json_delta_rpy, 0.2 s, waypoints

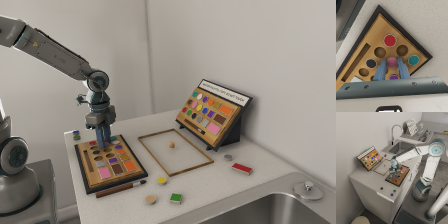R 364 5 32, 0 0 -100, 70 71 0, 27. Base. Camera 248 -815 447, 38 85 -36, 91 -42 -4

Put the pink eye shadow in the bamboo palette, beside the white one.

{"arm": {"position": {"x": -0.1, "y": -0.6, "z": -0.2}, "rotation": {"roll": -0.1, "pitch": 0.0, "yaw": 0.0}, "grip": 0.22}, "base": {"forward": -0.1, "left": 0.1, "turn_left": 0.0}}
